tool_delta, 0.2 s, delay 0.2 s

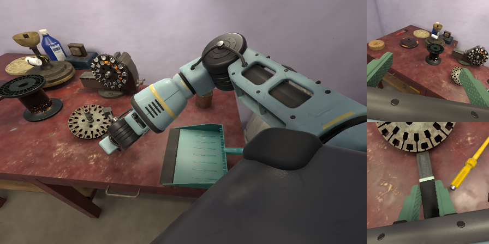R -262 491 359, -51 76 40, 61 -1 79, 25. L -503 16 -42, -38 26 89, 92 11 37, 110. Camera 521, 0 73 68, 100 0 0

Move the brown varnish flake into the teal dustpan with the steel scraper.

R504499502499500501495 L500500500
